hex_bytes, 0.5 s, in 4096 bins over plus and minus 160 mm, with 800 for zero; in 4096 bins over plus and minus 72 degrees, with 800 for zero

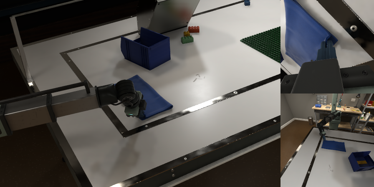R -84 967 1337, 17 85 50, -24 53 -81, 3. Camera 993, -5 54 84, 100 9 0

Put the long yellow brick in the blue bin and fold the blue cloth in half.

7FE803804800800800CCD
